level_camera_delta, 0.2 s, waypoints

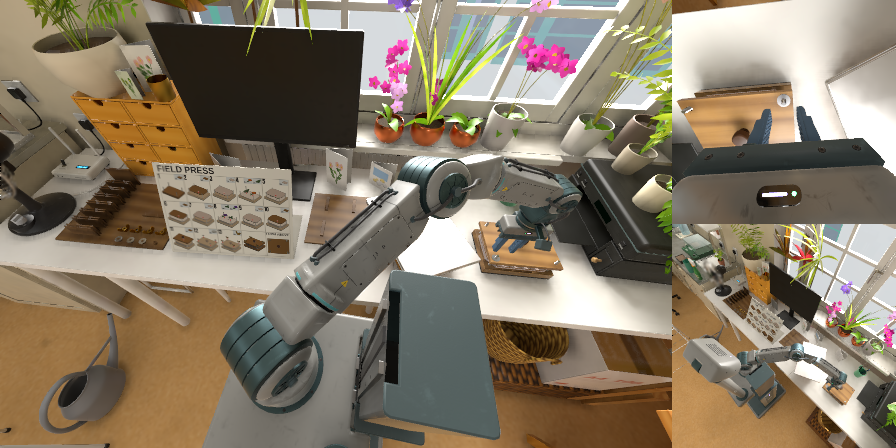R 492 648 407, 0 100 0, -99 0 11, 36. Base. Head -80 53. Camera 774, 0 80 61, 100 0 0

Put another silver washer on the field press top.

R500488500 B500500500
